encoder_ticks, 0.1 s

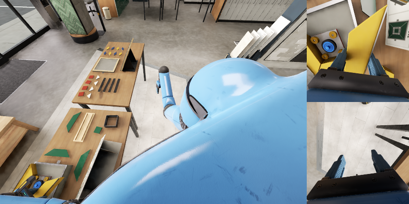R joints 35 24 82 0 -107 -19, 486 -501 209, 0 0 -100, 28 96 0, 74. L joints 43 18 82 0 -100 65, 418 534 153, -1 0 -100, -95 -31 1, 58. Torso joints 845. Base. Camera 83 -46 942, 41 -36 -84, -66 -75 0
2448,2324,2984,2048,832,1830,74,2539,2250,2982,2044,911,2786,58,845,0,0,2048

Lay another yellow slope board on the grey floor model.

2448,2324,2984,2048,832,1830,74,2518,2272,2937,2047,936,2979,48,845,0,0,2048
